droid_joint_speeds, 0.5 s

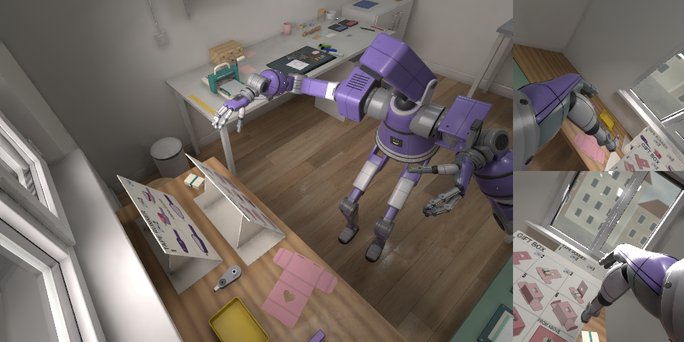R joints 8 80 48 103 78 -42 12, 548 -485 321, 60 4 -80, 80 -4 60, 96, tips 15 -12 123, 21 106 124, 4 106 125, -13 107 122. L joints 85 52 -5 139 54 -94 121, 494 194 410, 62 -72 -31, -74 -67 9, 96, tips 15 12 123, 21 -106 124, 4 -106 125, -13 -107 122. Torso joints 345. Base. Camera 1087 233 1001, -46 -51 -73, -67 74 -9

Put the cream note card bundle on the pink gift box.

[0.33, -0.46, -0.01, -0.30, 0.23, -0.83, -0.70, 0.00, 0.000, 0.000, 0.000, 0.000, 0.000, 0.000, 0.000, 0.000, 0.000, 0.000, 0.000, 0.000, 0.00, 0.00, 0.00, 0.00, 0.00, 0.00, 0.00, 0.00, 0.000, 0.000, 0.000, 0.000, 0.000, 0.000, 0.000, 0.000, 0.000, 0.000, 0.000, 0.000, -0.001, 0.000, 0.000, 0.000]
